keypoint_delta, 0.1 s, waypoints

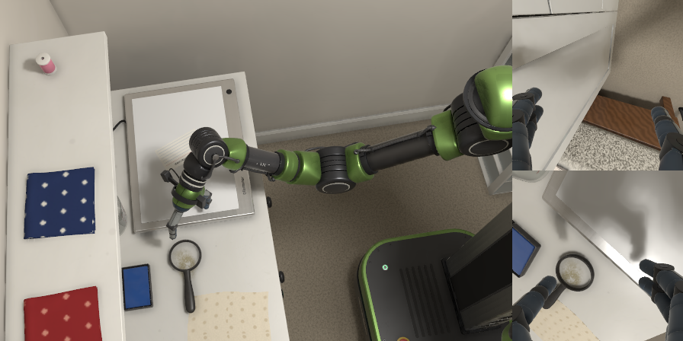R -215 1387 447, -13 97 -20, 57 24 79, 100, tips 0 -59 146, 12 58 147, -12 57 147. L 212 1655 -291, -28 88 -39, 94 33 8, 126, tips 0 75 145, 12 -74 147, -12 -74 147. Camera 2332, -3 92 38, 100 3 0

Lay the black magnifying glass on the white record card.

R497509445502505507498499500t500500500i500500500m500500500 L501500500499500500499500500
